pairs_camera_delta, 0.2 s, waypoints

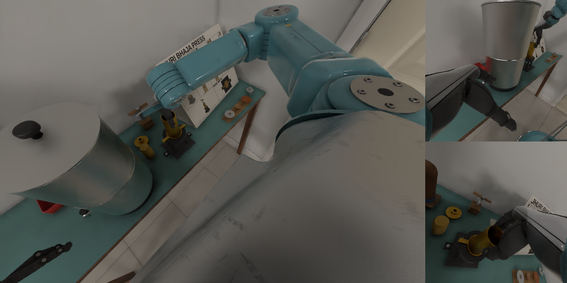R -150 -82 517, 0 54 84, -46 -75 48, 53, tips 16 13 124, 20 82 125, 4 80 125. L -307 285 313, 58 12 81, 50 73 -46, 96, tips 15 12 123, 21 -106 124, 4 -106 125. Base. Camera 568, 0 -53 -85

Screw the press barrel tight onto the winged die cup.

R: position x=+0 y=+0 z=+0 grip=+13 thumb thumb_x=-1 thumb_y=-6 thumb_z=+0 index index_x=+1 index_y=+6 index_z=+0 middle middle_x=+0 middle_y=+6 middle_z=+0 | base forward=+0 left=+0 turn_left=+0.0
